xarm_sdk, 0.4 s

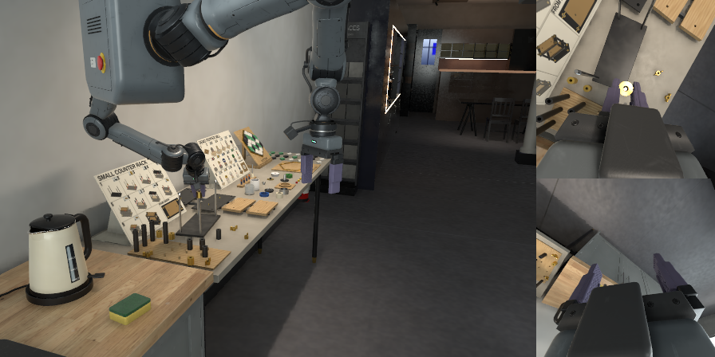R 335 -364 396, 0 0 -100, 0 -100 0, 94. L 340 350 180, 30 43 -85, 83 -56 1, 23. Base. Camera -364 -1148 690, 55 79 -26, 83 -56 2
right.set_servo_cartesian([335.3, -364.2, 395.7, 180.0, 0.0, 0.0])
right.set_gripper_position(850)
left.set_servo_cartesian([339.6, 349.8, 180.3, 179.2, -31.4, 56.6])
left.set_gripper_position(204)
base.move(0.0, 0.0, 0.0)

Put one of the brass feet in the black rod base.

right.set_servo_cartesian([335.7, -363.7, 395.7, 180.0, 0.0, 0.0])
left.set_servo_cartesian([340.3, 348.3, 162.4, 179.9, -34.7, 56.3])
left.set_gripper_position(0)
base.move(0.1, -0.1, 0.0)
